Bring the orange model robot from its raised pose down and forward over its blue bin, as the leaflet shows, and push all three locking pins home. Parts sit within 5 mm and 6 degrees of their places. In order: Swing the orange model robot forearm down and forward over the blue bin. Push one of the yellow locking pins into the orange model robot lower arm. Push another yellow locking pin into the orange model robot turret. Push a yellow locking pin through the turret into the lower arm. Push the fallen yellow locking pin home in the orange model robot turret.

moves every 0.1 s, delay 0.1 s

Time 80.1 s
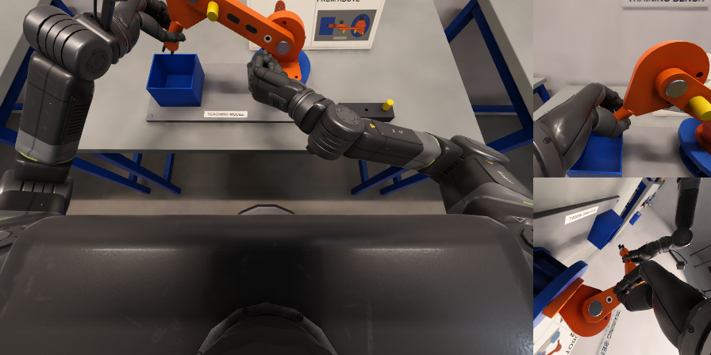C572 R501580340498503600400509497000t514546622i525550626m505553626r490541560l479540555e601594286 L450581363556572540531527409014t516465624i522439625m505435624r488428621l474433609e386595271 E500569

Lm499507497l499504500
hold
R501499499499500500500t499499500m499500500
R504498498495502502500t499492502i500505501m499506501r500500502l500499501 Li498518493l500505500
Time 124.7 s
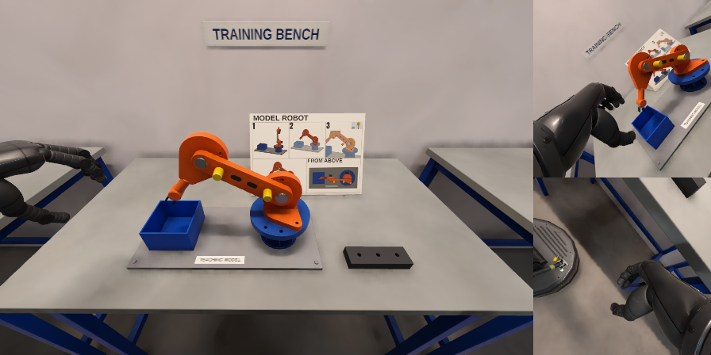C537 R613646258500593465467533588039t516520625i524574625m507575625r490540566l479539559e631526215 L425552312518590538460543419060t515491624i521416625m505416625r488415621l473413609e364570233 E500529

R499520501e496521499 Le498505507
R500517501e496519498 Le498504506
R500514500e497516498 L500500501e499504505
R500512500e498513497 Le499504504
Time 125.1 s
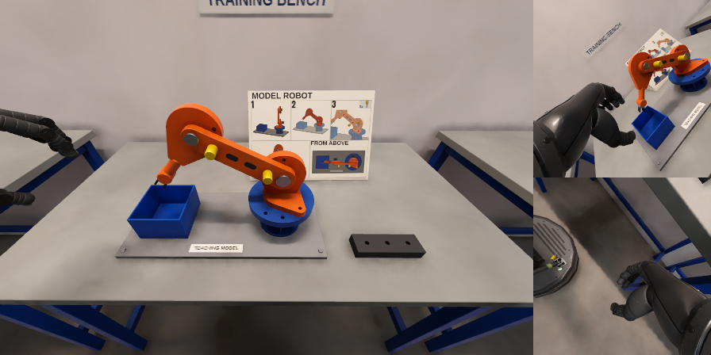C540 R609645248499594465468533589039t516520625i524574625m507575625r490540566l479539559e626527205 L422545304519590538460543419060t515491624i521416625m505416625r488415621l473413609e360564228 E500529

R500509500e498511497
R500505500e499507497 L500501501
R500501501501500500500e499503497
Re500501498
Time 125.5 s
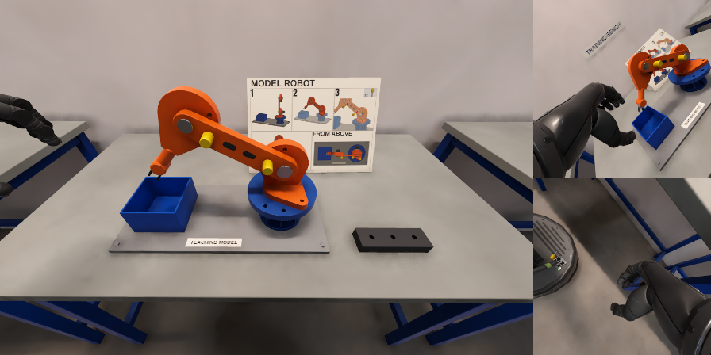C541 R613638242500594465466533588039t516520625i524574625m507575625r490540566l479539559e630520197 L425536295518590538461543418060t515491624i521416625m505416625r488415621l473413609e364555219 E500529

hold
hold
hold
R496505500500502499500
R490509498500504499500e503499516
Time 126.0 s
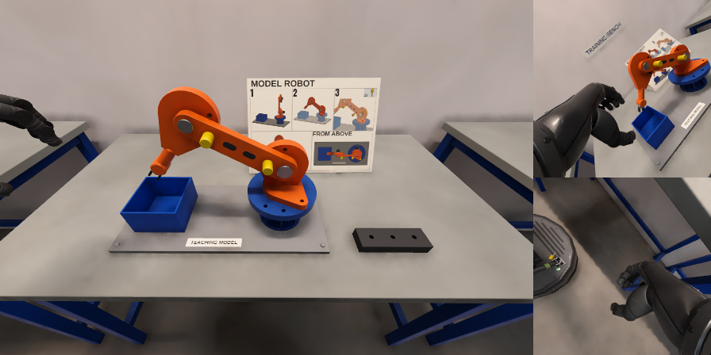C541 R613639242500594466467532588039t516520625i524574625m507575625r490540566l479539559e630520198 L425536295518590538461543418060t515491624i521416625m505416625r488415621l473413609e364555219 E500529

R486511498501506499500e505511499
R485512498501507499500e505524479
R484514498502509499500e505531472
R482517496502510498500
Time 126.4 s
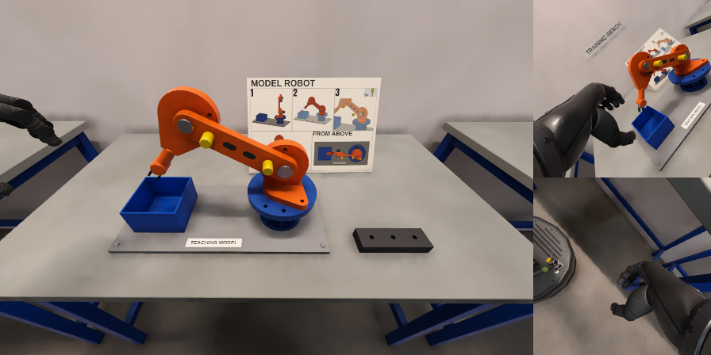C542 R604644241498594466476532592039t516520625i524574625m507575625r490540566l479539559e627528194 L423537299519591538459543419060t515491624i521416625m505416625r488415621l473413609e360556224 E500529

R480518497502511498500
R479519497502511497500
R478521497502512498500
R478520498503511498500
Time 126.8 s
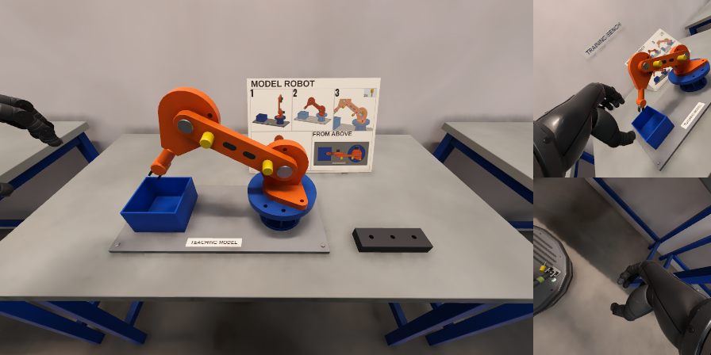C541 R600651240496595469489530595039t516520625i524574625m507575625r490540566l479539559e632544184 L425536295518591538461543418060t515491624i521416625m505416625r488415621l473413609e364555219 E500529

R481517498502510498500e500530492
R485514498502508498500e502521503
R488513497501507498500e512507530
R487514497501508498500e521500559
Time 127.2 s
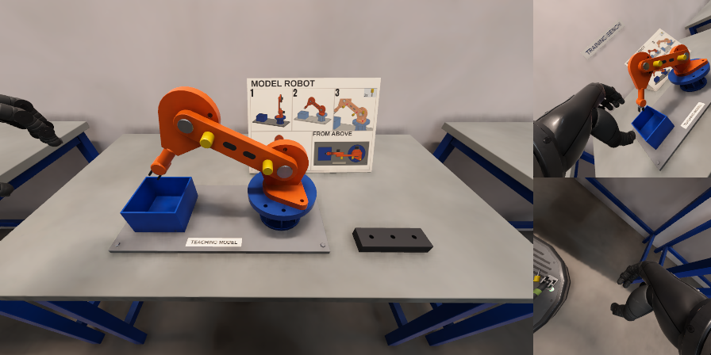C542 R589659239495596473505527596039t516520625i524574625m507575625r490540566l479539559e628553186 L423537299519591538459543419060t515491624i521416625m505416625r488415621l473413609e360556225 E500529

R483516497501509499500e521506579
R479520498502511499500e514521586
R475522497503512498500e504539589
R472525496503514498500e491555584
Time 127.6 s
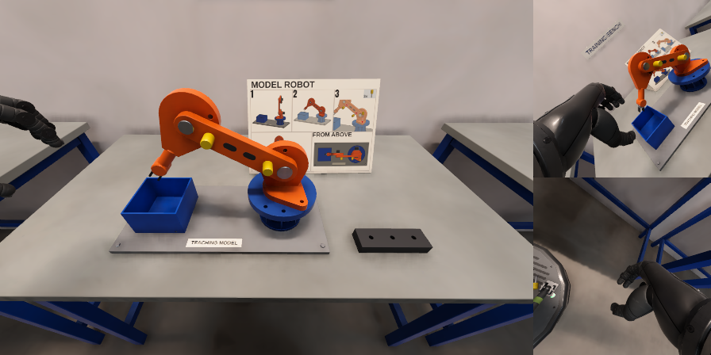C542 R582666238494597476518525595039t516520625i524574625m507575625r490540566l479539559e635561218 L423538300519591538459542419060t515491624i521416625m505416625r488415621l473413609e360557225 E500529

R470527495503515498500e481564565
R470528494503516498500e475567541
R469527493503516497500e472566521
R468528493503516497500e469564507
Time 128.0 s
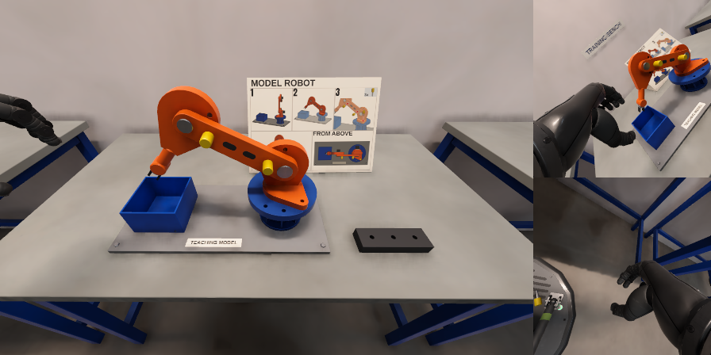C542 R570676236492598481537520591039t516520625i524574625m507575625r490540566l479539559e627585236 L423537299519591538459542419060t515491624i521416625m505416625r488415621l473413609e360556224 E500529

R467527493503516497500e467561498
R468526492503516497500
R469524492503515497500
R470523493503514497500 L500499500
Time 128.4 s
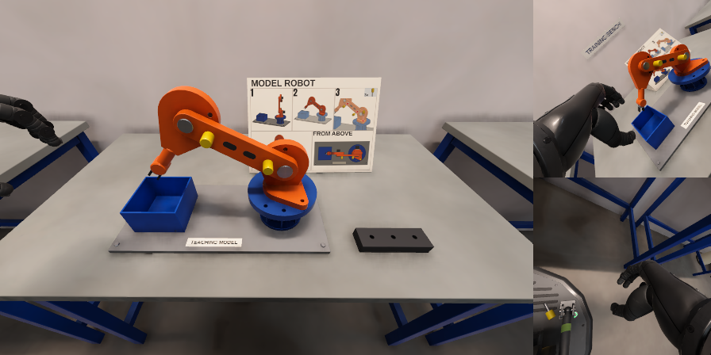C542 R557687233493599487557515581039t516520625i524574625m507575625r490540566l479539559e613608236 L423537299519591538459542419060t515491624i521416625m505416625r488415621l473413609e360556224 E500529

R472524493502514497500e466537483
R474525493502514498500e468533475
R476525493502513498500e470528470
R476524495503512498500e470525468
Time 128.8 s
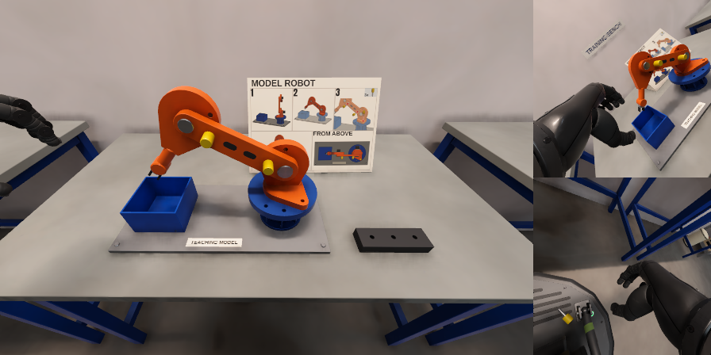C542 R546697231494599492572510569039t516520625i524574625m507575625r490540566l479539559e600621228 L423537299519591538459543419060t515491624i521416625m505416625r488415621l473413609e360556224 E500529

R477522496503512498500e469522468
R479521496503512498500e469519471
R480520496502512498500e469516474
R480519496502511498500e468514476
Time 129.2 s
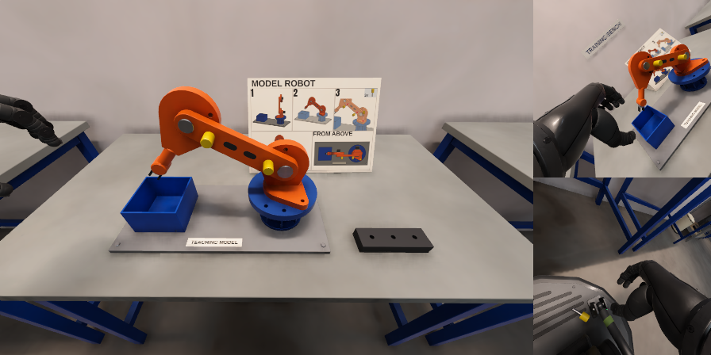C542 R538706229497600496583505556039t516520625i524574625m507575625r490540566l479539559e588629217 L423537299519591538459543419060t515491624i521416625m505416625r488415621l473413609e360556225 E500529

R480519496502510499500e468512476
R481518497502509499500e468509478
R486513498502507499500e476506482
R492506499e486503488
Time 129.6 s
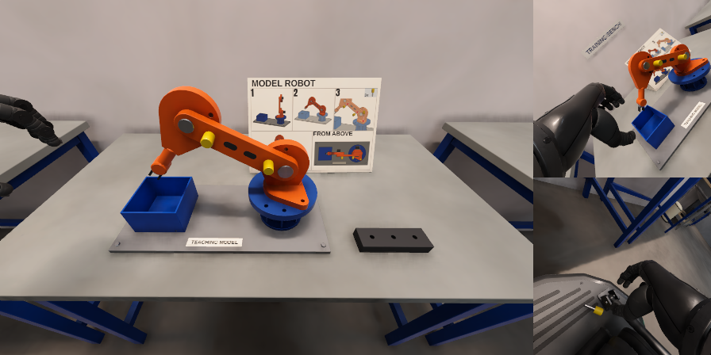C542 R530714228498600499590502544039t516520625i524574625m507575625r490540566l479539559e575633208 L423537299519590538459543419060t515491624i521416625m505416625r488415621l473413609e360556224 E500529

R498502500500501500500
hold
hold
hold
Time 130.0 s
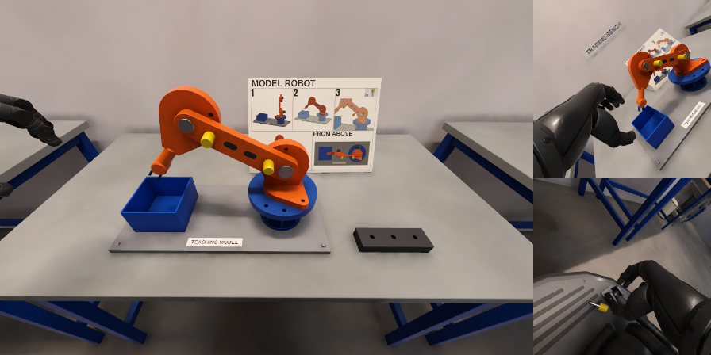C542 R529715228499600499591501542039t516520625i524574625m507575625r490540566l479539559e574633207 L423537299519590538459543419060t515491624i521416625m505416625r488415621l473413609e360556225 E500529

hold
hold
hold
R501500501
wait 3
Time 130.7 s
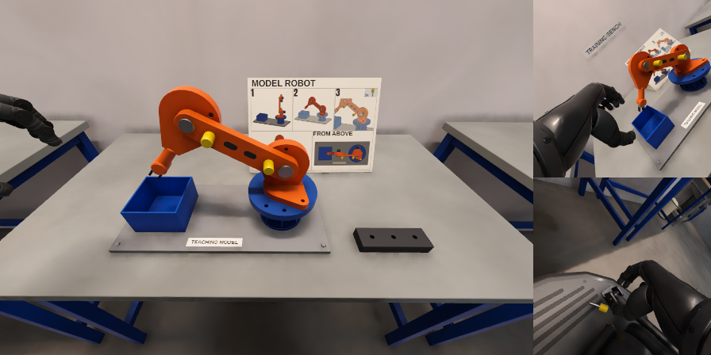C542 R529715228499600499591501542039t516520625i524574625m507575625r490540566l479539559e574633207 L423537299519590538459543419060t515491624i521416625m505416625r488415621l473413609e360556225 E500529

R500505499499499499500t499503500i500497500m500497500
R499510497498498499500t499504500i500496500m500496500
R498514496496497498500i500496500m500496500
R498515495496497498500t501507499r500500499
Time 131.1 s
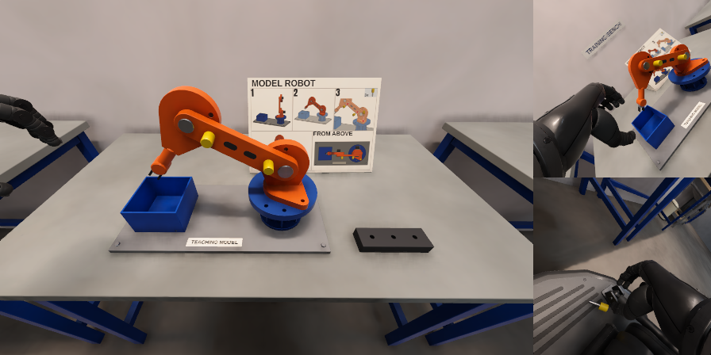C542 R528718227500600497590501544032t515523625i524570625m507571625r490540566l479539559e572634207 L423537299519590538459543419060t515491624i521416625m505416625r488415621l473413609e360556225 E500529

R500516495495496498500t500501500r499500500
R500517495495496498500
R500517496495496497500
R499515496496496498500t500499500
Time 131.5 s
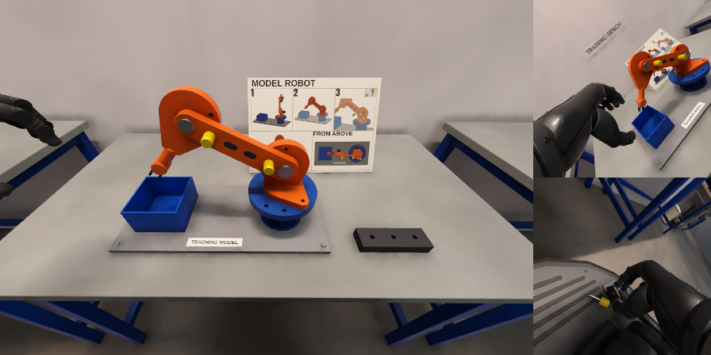C542 R528725225504599491587501549030t515525625i524569625m507570625r489540566l478539559e568635208 L423537299519590538459543419060t515491624i521416625m505416625r488415621l473413609e360556225 E500529

R499514496496496498500r501500500
R499512496497497499500
R499507498498499499500
R500503499
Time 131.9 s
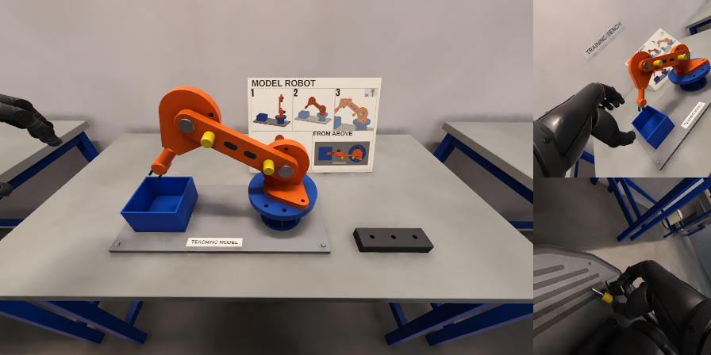C542 R528730223507599487585501552030t515524624i524569625m507570625r490540566l479539559e564636208 L423537299519590538459543419060t515491624i521416625m505416625r488415621l473413609e360556225 E500529

hold
hold
hold
hold
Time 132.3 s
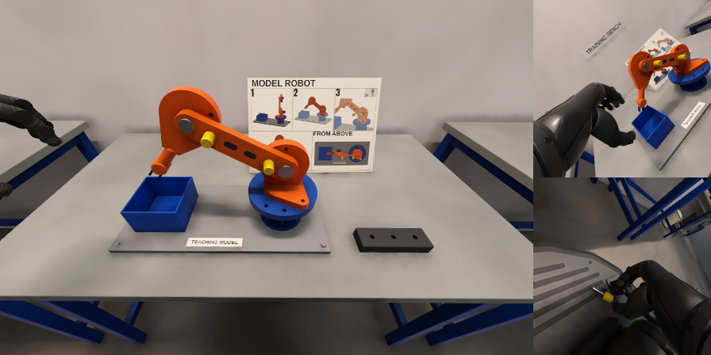C542 R528730223507599486585501552030t515524624i524569625m507570625r490540566l479539559e563636209 L423537299519590538459543419060t515491624i521416625m505416625r488415621l473413609e360556225 E500529

R501500500
hold
hold
hold
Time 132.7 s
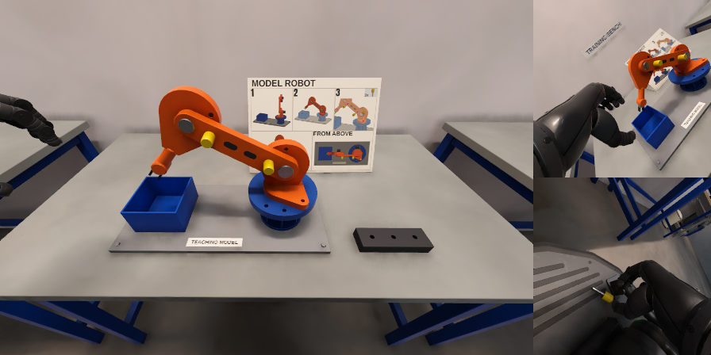C542 R528730223507599486585501552030t515524624i524569625m507570625r490540566l479539559e563636209 L423537299519590538459543419060t515491624i521416625m505416625r488415621l473413609e360556225 E500529

R500502500
R499505499
R499507500
R499508500
